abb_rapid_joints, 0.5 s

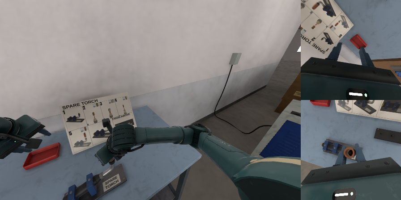R joints 61 22 -70 121 -140 88 51, 431 24 180, 49 33 -81, 56 -83 1, 26. L joints 57 48 -39 117 -129 102 -93, 513 252 264, 55 4 -83, -56 76 -34, 56. Torso joints 455. Base. Camera 114 -35 572, 82 -34 -46, -39 -92 0
T_ROB_R: MoveAbsJ [60.6,22.1,-69.7,120.6,-139.8,88.2,50.8], vmax, fine, tool0;
T_ROB_R: g_MoveTo 26.0;
T_ROB_L: MoveAbsJ [56.9,47.6,-39.0,117.2,-129.3,101.7,-92.8], vmax, fine, tool0;
T_ROB_L: g_MoveTo 55.5;
Set_torso [455.0];
Set_base [0.0,0.0,0.0];

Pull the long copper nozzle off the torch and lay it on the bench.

T_ROB_R: MoveAbsJ [66.5,19.8,-64.4,121.1,-132.5,94.6,51.1], vmax, fine, tool0;
T_ROB_R: g_MoveTo 0.1;
T_ROB_L: MoveAbsJ [56.9,47.6,-38.9,117.3,-129.3,101.7,-92.8], vmax, fine, tool0;
